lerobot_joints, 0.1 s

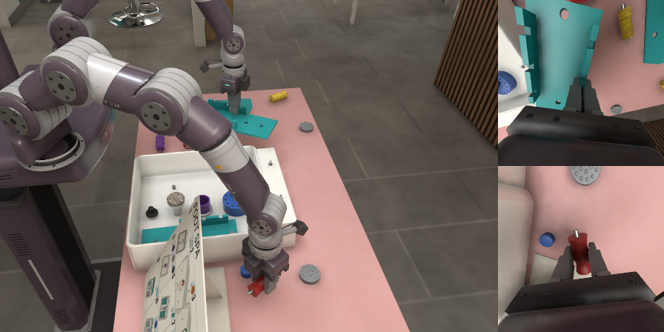R joints 25 55 32 61 0 32 120, 483 -385 850, 0 0 -100, 56 -83 0, 30. L joints -2 37 26 88 -1 29 -27, 477 178 947, 0 0 -100, 48 87 1, 8. Torso joints 799. Base. Camera 383 -887 1637, 10 75 -66, 99 -13 0
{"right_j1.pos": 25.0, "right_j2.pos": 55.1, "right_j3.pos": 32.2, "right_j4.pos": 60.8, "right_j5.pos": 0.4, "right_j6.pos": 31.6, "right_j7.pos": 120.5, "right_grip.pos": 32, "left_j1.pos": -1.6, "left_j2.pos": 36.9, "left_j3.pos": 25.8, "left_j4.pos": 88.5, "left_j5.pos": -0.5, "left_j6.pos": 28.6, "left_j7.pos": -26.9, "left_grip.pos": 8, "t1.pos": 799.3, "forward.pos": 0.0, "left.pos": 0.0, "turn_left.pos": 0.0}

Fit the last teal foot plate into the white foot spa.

{"right_j1.pos": 24.8, "right_j2.pos": 53.0, "right_j3.pos": 32.3, "right_j4.pos": 62.2, "right_j5.pos": 0.4, "right_j6.pos": 32.3, "right_j7.pos": 120.3, "right_grip.pos": 27, "left_j1.pos": -2.9, "left_j2.pos": 35.9, "left_j3.pos": 26.3, "left_j4.pos": 89.6, "left_j5.pos": 0.5, "left_j6.pos": 28.0, "left_j7.pos": -34.1, "left_grip.pos": 0, "t1.pos": 799.4, "forward.pos": -0.2, "left.pos": -0.1, "turn_left.pos": 0.0}
